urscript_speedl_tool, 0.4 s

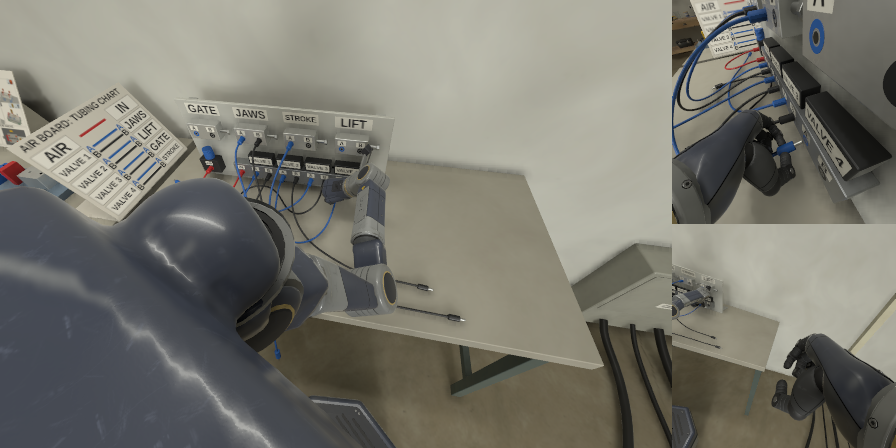R 570 245 -216, -28 90 35, 30 -26 92, 10, tips 17 29 106, 18 64 108, 6 44 74, -10 40 66, -21 39 59. L 3 623 657, 9 88 47, 98 0 -19, 3, tips 19 -34 106, 19 -58 108, 7 -46 62, -10 -43 56, -22 -42 50. Base. Head 50 50. Camera 1515, 0 77 64, 100 0 0

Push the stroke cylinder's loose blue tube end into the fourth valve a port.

speedl(in_tool([0.000, 0.000, 0.000, 0.00, 0.00, 0.00]), a=5) # right
rq_move(230) # right
set_thumb([0.000, 0.000, 0.000]) # right
set_index([0.000, 0.000, 0.000]) # right
set_middle([0.000, 0.000, 0.000]) # right
set_ring([0.000, 0.000, 0.000]) # right
set_little([0.000, 0.000, 0.000]) # right
speedl(in_tool([0.014, 0.000, 0.009, 0.00, 0.00, 0.00]), a=5) # left
rq_move(255) # left
set_thumb([0.000, 0.000, 0.000]) # left
set_index([0.000, 0.000, 0.000]) # left
set_middle([0.000, 0.000, 0.000]) # left
set_ring([0.000, 0.000, 0.000]) # left
set_little([0.000, 0.000, 0.000]) # left
set_base([0.000, 0.000, 0.000])
set_head([0.00, 0.00])
